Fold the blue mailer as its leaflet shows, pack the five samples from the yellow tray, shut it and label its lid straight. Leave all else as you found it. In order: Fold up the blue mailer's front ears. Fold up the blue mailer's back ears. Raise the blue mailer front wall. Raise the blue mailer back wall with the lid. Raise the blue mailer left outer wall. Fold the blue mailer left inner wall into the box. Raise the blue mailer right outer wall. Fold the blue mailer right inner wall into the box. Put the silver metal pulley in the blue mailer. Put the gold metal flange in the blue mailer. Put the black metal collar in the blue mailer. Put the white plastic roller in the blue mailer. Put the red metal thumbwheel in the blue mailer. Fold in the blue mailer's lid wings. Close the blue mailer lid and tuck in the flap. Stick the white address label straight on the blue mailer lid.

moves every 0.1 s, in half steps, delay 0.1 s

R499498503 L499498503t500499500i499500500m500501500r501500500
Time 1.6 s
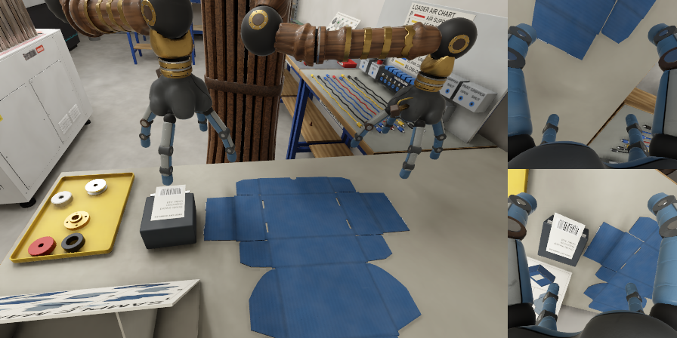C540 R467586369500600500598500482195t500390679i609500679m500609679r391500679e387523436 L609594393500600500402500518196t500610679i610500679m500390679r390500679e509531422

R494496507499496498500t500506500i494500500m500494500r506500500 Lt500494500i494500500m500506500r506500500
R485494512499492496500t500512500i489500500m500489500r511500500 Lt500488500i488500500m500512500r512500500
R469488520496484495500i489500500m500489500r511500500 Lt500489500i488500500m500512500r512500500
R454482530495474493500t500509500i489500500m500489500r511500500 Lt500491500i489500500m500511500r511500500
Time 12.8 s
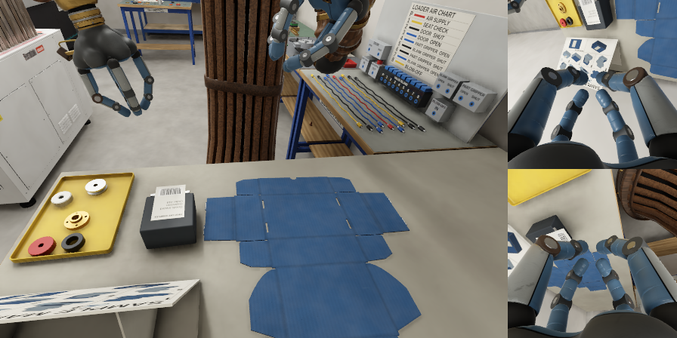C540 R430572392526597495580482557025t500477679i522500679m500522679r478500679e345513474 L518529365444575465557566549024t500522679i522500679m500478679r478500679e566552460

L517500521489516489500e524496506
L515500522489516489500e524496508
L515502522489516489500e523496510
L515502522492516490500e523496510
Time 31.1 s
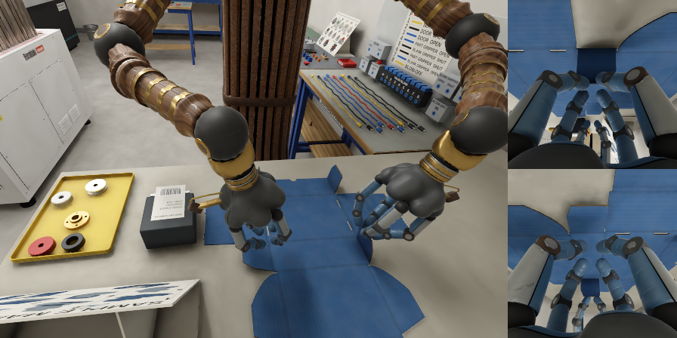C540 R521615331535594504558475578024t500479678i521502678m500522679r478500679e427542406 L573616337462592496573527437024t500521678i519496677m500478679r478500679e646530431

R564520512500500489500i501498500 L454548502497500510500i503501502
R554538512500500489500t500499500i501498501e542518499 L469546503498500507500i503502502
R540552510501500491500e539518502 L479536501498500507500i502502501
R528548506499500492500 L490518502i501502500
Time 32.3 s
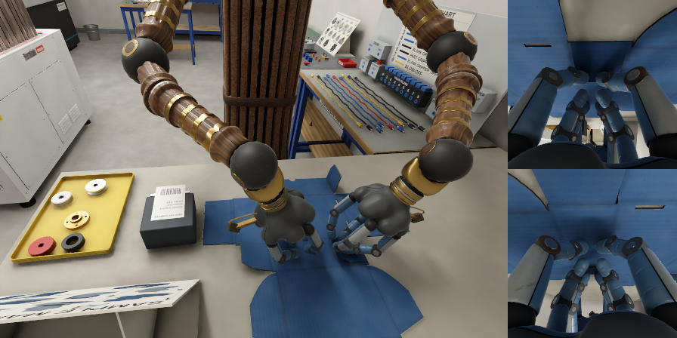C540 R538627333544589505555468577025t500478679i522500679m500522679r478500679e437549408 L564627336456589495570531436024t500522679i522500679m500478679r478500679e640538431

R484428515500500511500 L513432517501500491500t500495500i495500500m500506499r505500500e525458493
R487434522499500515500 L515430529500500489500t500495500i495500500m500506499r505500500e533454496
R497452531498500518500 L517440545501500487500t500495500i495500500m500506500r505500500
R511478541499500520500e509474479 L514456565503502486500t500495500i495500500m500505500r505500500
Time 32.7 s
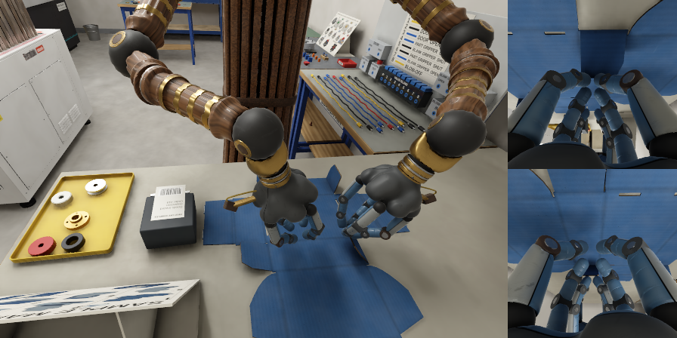C540 R534614336537593504557474578025t500478679i522500679m500522679r478500679e432544406 L567614339462592495573527437012t500516679i517500679m500485679r483500679e647530432

R520502548500500522500 L514472582504502483500t500495500i495500500m500505500r505500500
R522520547500500522500 L515484595504500483500t500495500i495500500m500506500r506500500
R522530547500500522500 L513490602504500481500t500494499i494500499m500506499r506500499e535478525
R523536545499498520500 L512492605504502481500t500497499i496500498m500504498r504500498e532476522
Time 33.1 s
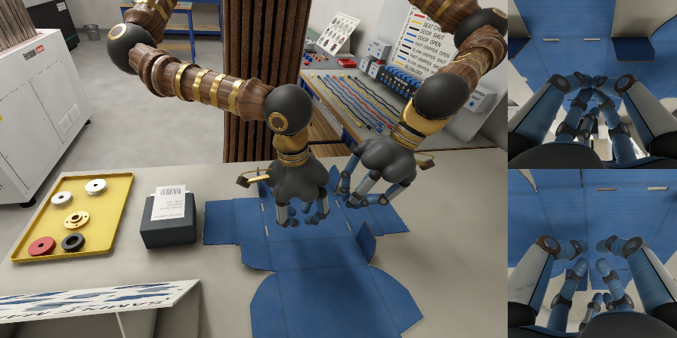C540 R537614345523597502561484578025t500478679i522500679m500522679r478500679e435541403 L571608356473596496576519438003t500512680i513500680m500489680r487500680e657524438

R523540538498498518500 L510492605504502481500t500488493i483500490m500517489r517500490e527480520
R520544535497500516500 L507496604504500483500t500485491i479500487m500521487r521500487e522486517
R516544532499500513500 L504500601504500483500t500492496i489500494m500511494r511500494
R510546520499500509500 L501504598505500485500t500495498i492500497m500508497r508500497
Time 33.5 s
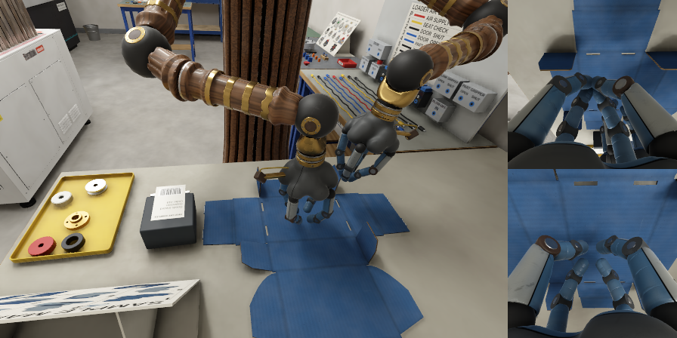C540 R542623353509600501562494578025t500478679i522500679m500522679r478500679e443542401 L574606379486599497578509438000t500510679i511500680m500491680r489500680e665520445

R504544509 L496506598503500486500t500496498i493499497m501507497r507501497
R499538503 L493510595504502488500m501507496r507501496
R496528501 L490510585505502490500t500495497
R498528505 L492510563503500492500
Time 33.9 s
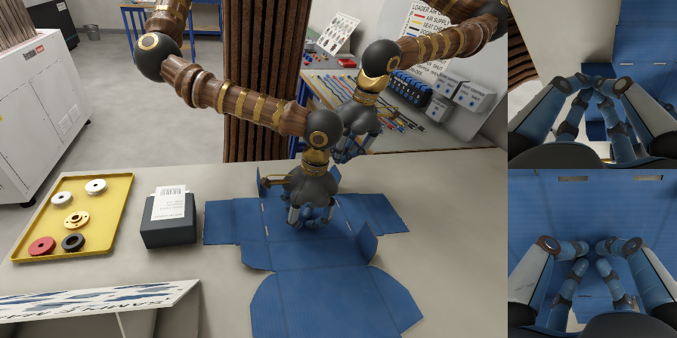C540 R543631355505600500563497578023t500479678i521501678m500522679r478500679e448544402 L574608400496600498578502438001t500511680i512500681m500490681r488500681e668520449

Rt500498502i502499501 L497506537502500495500m500507496r507500496
Rt500497502i503499502 L497504516i493500496
hold
Rt500496503 L498498501
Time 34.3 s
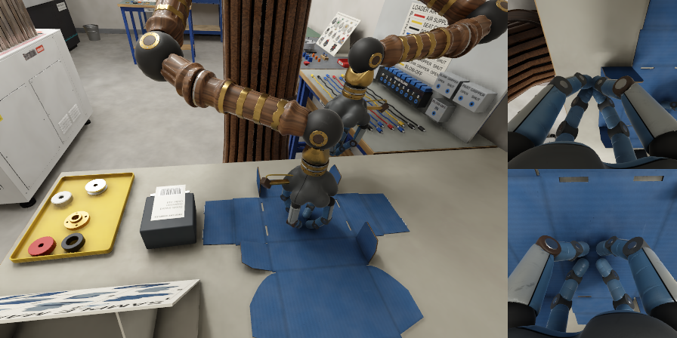C540 R543631355504600500563498578023t500480677i521501677m500522678r478500679e448544402 L573609410500600499578500438001t500510680i512500680m500490680r488500680e668521450

Ri504498503 Lm500507496
Rm500501501 Lt500496497
Rt500495503 Li494500496r507500496
Rt500494504 L499500498
Ri505497503 L501500497i494500496m499507496
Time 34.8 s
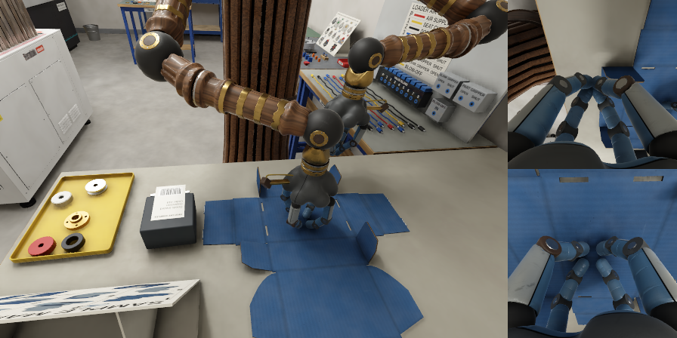C540 R543631355504600500563498578023t500480678i521501678m500522679r478500679e448544402 L573609410500600500578500438001t500511679i512500680m500490680r488500680e668521450

Rt500493504i505497504
Ri506497504 Lr506500497
Rt500492504i506496504 L497498499
Rt500492504 Lm500506497
R497522503t500491504i507496504 L496498491i494501497
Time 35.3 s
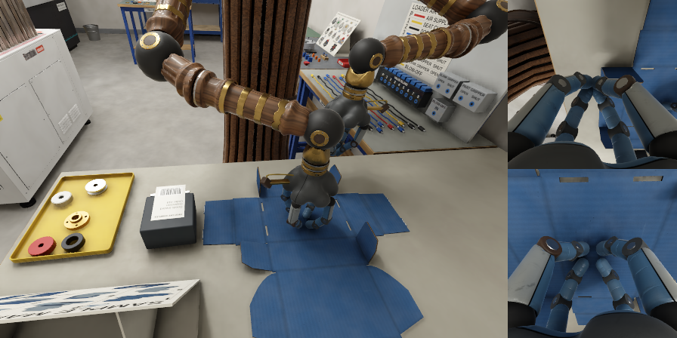C540 R543631355504600500563498578023t500480678i521501678m500522679r478500679e449544402 L573609409500600500578500438001t500511679i512500680m500490680r488500680e668521450

R494510502 L492498479
R485494495502498495500i508496504 L486496456499500503500
R470474483502498493500t500491504e471486496 L477494428500500504500m500506496r506501496
R452460469501500491500 L472492410500498506500
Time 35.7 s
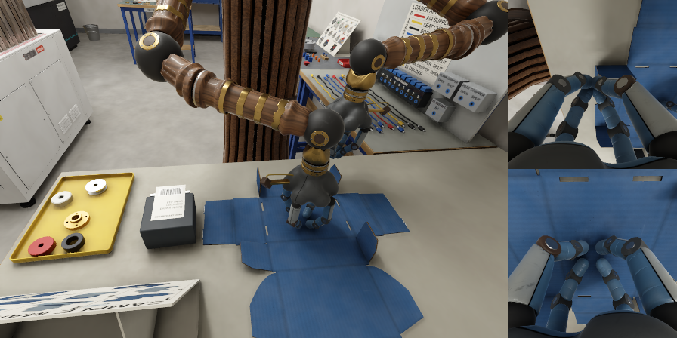C540 R543630355504600500562497578027t500476680i523499680m500523679r478500679e448544402 L572609404499600500578501438001t500511679i512501680m500490680r488500680e666521447

R435454458501500487500t500503499i498502499m500499500 L470492404498498505500i494500497
R425464454503498486500t500506497i495503497 L473496401498500505500t500496498m500505497e457496450
R422472453501500487500t500507497 L477502400r505500497e452496447
R422486453502500489500 L481510398i495500497e449500451
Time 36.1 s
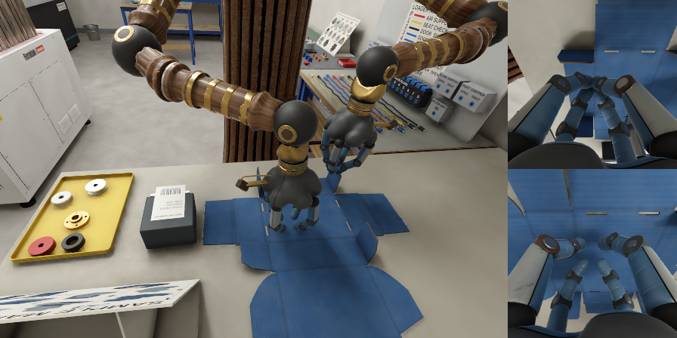C540 R530622346512599502561491579029t500474681i526499681m500522679r478500679e435541403 L566608382495600500578504438001t500511679i512501680m500490679r488500679e658521436

R423500454500500489500 L485516399t500496497e443502451
R423512454500500489500 L490520399e441502452
R424520456501500491500 L490524401e437504453
R430526462502500493500 L492530407t500497498e434508456
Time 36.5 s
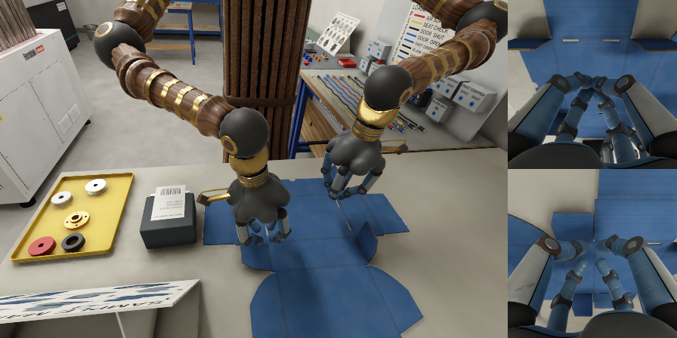C540 R514622335521598503560485579025t500478679i523500679m500522679r478500679e424541406 L563611360494600501578505438001t500511679i512500679m500490679r488500679e646520425

R442528471500500494500 L495538419e435512465
R461530483 L500546432t500499500i498500500m500501500r502500500
R482532492 L502552444
R496526500 L504554460
